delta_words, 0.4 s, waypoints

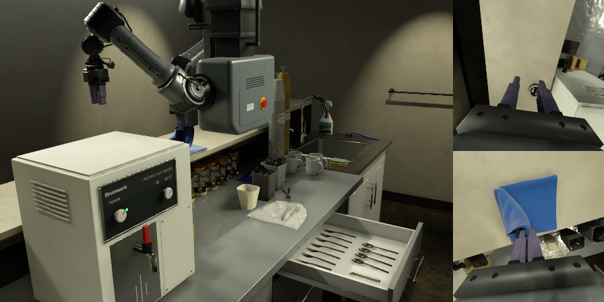R -211 405 1844, 6 99 9, 62 -11 78, 6. L -499 235 1571, 0 100 0, 80 0 -60, 36. Base. Camera 1667, 0 27 96, 100 2 0

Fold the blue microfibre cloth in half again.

R right 26 down 16 away 30 tipnear 5 tipleft 4 close 3 L left 1 tipaway 0 B500500500
